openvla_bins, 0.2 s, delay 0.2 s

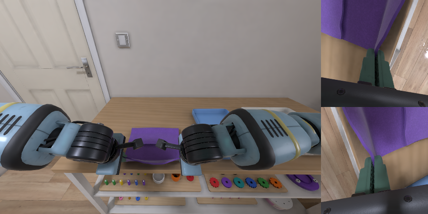R 83 195 404, -1 55 84, 0 -84 55, 3. L -143 194 406, 2 55 83, -1 83 -55, 3. Base. Head 0 32. Camera 1194, 0 -85 -53

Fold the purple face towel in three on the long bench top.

129 117 131 117 128 128 5 128 117 131 117 128 128 1 128 128 128 128 128
